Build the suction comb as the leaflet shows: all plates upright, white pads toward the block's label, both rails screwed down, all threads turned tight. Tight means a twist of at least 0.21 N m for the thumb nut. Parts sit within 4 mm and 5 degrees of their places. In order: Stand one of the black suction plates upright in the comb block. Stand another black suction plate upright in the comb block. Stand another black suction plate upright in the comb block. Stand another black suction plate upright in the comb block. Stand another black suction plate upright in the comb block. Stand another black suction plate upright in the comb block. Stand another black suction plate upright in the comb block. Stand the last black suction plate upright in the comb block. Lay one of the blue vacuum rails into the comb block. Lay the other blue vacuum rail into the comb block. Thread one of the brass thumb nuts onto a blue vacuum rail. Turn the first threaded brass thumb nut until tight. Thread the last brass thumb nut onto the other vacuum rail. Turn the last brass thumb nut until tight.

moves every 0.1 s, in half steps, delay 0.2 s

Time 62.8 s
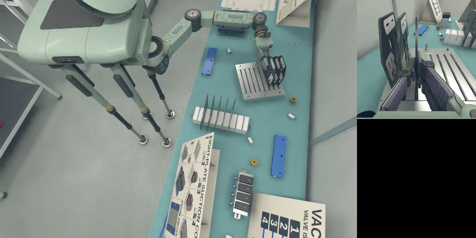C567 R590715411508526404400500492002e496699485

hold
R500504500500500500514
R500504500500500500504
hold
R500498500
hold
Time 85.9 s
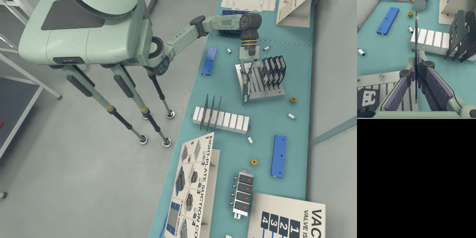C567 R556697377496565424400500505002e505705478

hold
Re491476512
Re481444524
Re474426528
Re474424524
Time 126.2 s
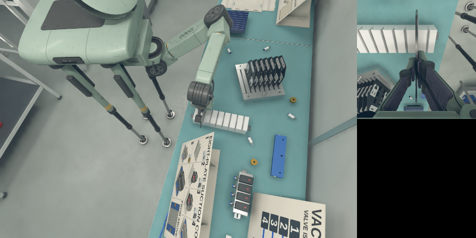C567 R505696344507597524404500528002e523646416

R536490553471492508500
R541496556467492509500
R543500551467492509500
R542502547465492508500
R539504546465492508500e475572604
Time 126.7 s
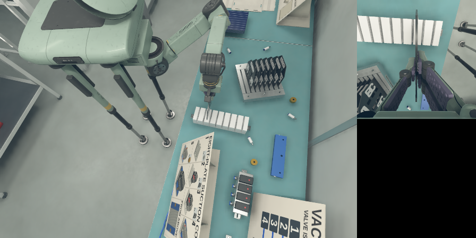C567 R513692356501600502403500522002e522653439

R536506542465494508500e462560598
R535506539464494506500
R535504541464492506500
R535506541464492506500
R537508538463494504500
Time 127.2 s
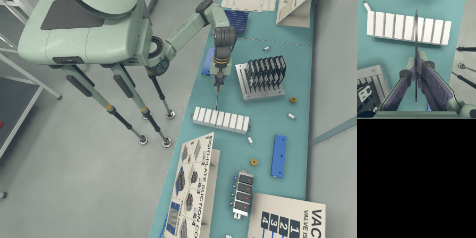C567 R523694367495595468401500516002e515672465

R537510538465494504500
R537510538465494504500
R537510538465492504500
R539512537463492504500
R536512536467494503500
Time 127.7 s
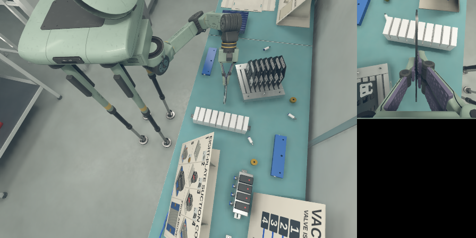C567 R533696378494578438400500510002e504698480

R523508524479496501500
hold
hold
R499500498500500500500
Re498494505
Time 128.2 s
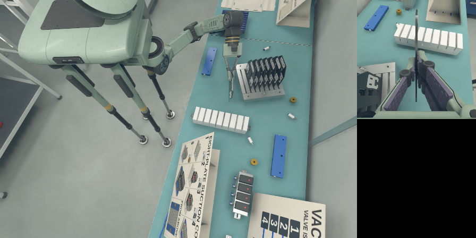C567 R539698384496565424400500505002e495716482

Re486468520
Re472440535
Re465424538
Re463420534
Re465418527
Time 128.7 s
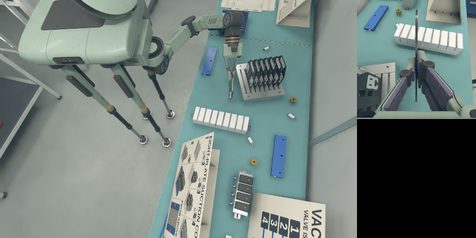C567 R539698384496565424400500506002e492709486

Re466416523
Re467416516
Re467416509
Re470416504
Re471416497
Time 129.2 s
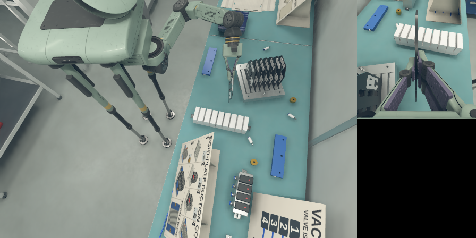C567 R539698384496565424400500506002e483687493

Re472418493
Re478436491
hold
hold
hold
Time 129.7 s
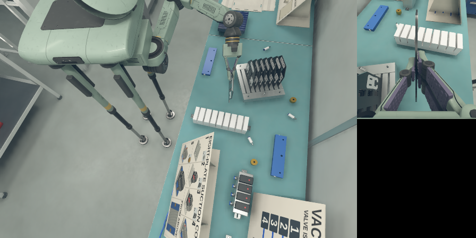C567 R539698384496565424400500505002e476666492

R517506519484496502500
R537514540469492502500
R550522552463492502500e484606527
R551524554465492502500
R551526556468490500500
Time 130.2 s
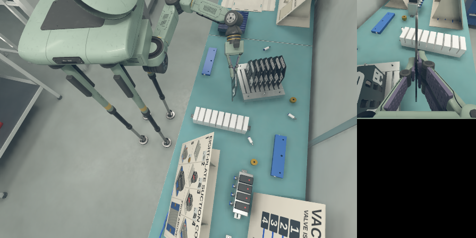C567 R544700390498553415400500502002e474675495

R547526556472490499500
R542524549478492499500
R534518537485492499500
R525514529491494499500
R519512523494496500500
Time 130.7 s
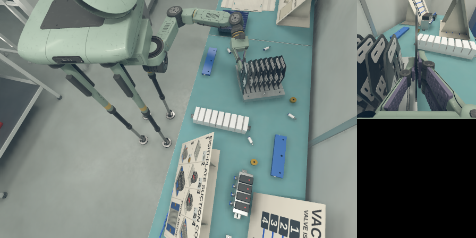C567 R555706403505531405400500495002e471700497

R511506513
hold
hold
hold
R501504504
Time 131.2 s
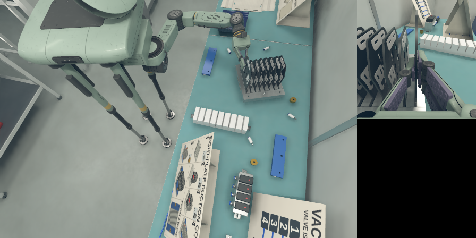C567 R559708408508526404400500492002e470705497

R503510508501498497500
R503514508
R501514504
R501510502
R501508502
